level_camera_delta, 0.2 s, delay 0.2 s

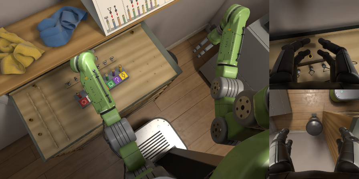R 467 819 484, 0 100 0, -83 0 -56, 126, tips 18 -74 147, 18 74 147, -18 74 147, -18 -74 147. L -185 834 402, -14 85 50, 92 -8 39, 19, tips 19 18 147, 18 -17 147, -18 -18 147, -18 17 147. Base. Camera 894, 8 96 27, 100 -8 0

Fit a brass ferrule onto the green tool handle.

R500500500 L491510493478480498501t500500500i500500500m500500501r500501500 B500500500
